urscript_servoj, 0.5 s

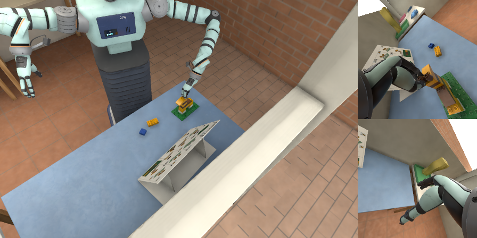R joints 97 100 -66 113 -126 101 -154, 450 -379 485, 0 0 -100, 94 -34 0, 81, tips 13 -10 103, 18 89 104, 3 89 105. L joints 42 78 -54 110 102 -45 -10, 442 262 168, 2 -2 -100, -57 82 -3, 9, tips 12 -27 104, 18 -51 105, 3 -48 105. Torso joints 300. Camera 1169 -124 1156, -50 24 -83, 36 93 6
servoj([1.6918, 1.7438, -1.1554, 1.9733, -2.2057, 1.7605, -2.6919]) # right
rq_move(0) # right
set_thumb([0.013, -0.010, 0.103]) # right
set_index([0.018, 0.089, 0.104]) # right
set_middle([0.003, 0.089, 0.105]) # right
servoj([0.7297, 1.3628, -0.9407, 1.9222, 1.7883, -0.7804, -0.1726]) # left
rq_move(226) # left
set_thumb([0.012, -0.027, 0.104]) # left
set_index([0.018, -0.051, 0.105]) # left
set_middle([0.003, -0.048, 0.105]) # left
set_torso([0.300])

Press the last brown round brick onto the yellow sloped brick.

servoj([0.7249, 1.3583, -0.9417, 1.9159, 1.7864, -0.7765, -0.1804]) # left
rq_move(255) # left
set_thumb([0.012, -0.033, 0.102]) # left
set_index([0.017, -0.047, 0.104]) # left
set_middle([0.004, -0.046, 0.104]) # left
